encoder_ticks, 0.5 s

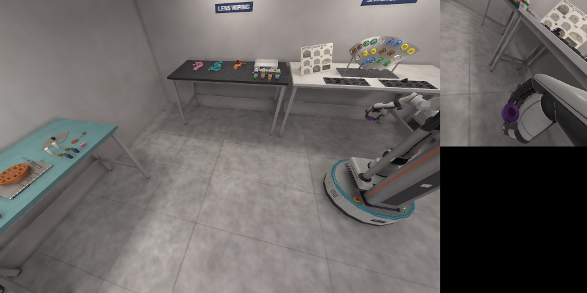R joints 13 -7 109 16 74 -94, 533 20 648, 1 0 -100, 68 74 1, 43, tips 21 34 176, 34 99 179, 9 97 178, -14 61 79, -31 59 72. Torso joints 10. Base. Camera -1000 1161 1618, 65 20 -73, 23 -97 -6
2199,1971,3286,2229,2886,976,43,21,34,176,34,99,179,9,97,178,-14,61,79,-31,59,72,10,0,0,2048

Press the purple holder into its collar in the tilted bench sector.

2202,1984,3088,2113,3099,1000,28,23,52,172,32,87,176,9,89,175,-15,61,79,-31,59,72,10,0,0,2048
